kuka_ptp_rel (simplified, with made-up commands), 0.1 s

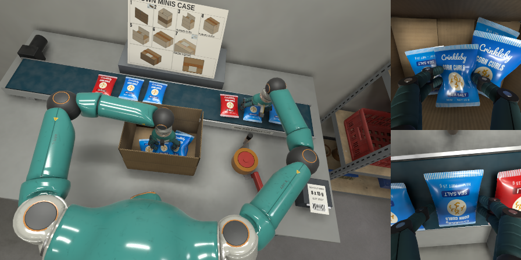R joints 92 66 -67 62 88 -76 -70, 663 -382 864, 20 2 -98, 3 100 3, 81, tips 0 -48 146, 12 50 147, -12 50 147. L joints 107 40 -80 107 -92 83 0, 420 4 846, 0 0 -100, 0 -100 0, 54, tips 0 39 146, 12 -31 147, -12 -33 148. Torso joints 416. Base. Camera 43 -62 1745, 47 -6 -88, 10 -99 11

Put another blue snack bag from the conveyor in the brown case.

R: GRIP(68.3)
R: SET_index({index_x 0.0, index_y -4.7, index_z 0.0})
R: SET_middle({middle_x 0.0, middle_y -4.9, middle_z 0.0})
L: PTP_REL {A1 1.96, A2 0.79, A3 1.79, A4 0.25, A5 2.63, A6 1.87, A7 -0.11}
L: GRIP(81.3)
L: SET_index({index_x 0.0, index_y -1.5, index_z 0.6})
L: SET_middle({middle_x 0.0, middle_y -1.7, middle_z -0.3})
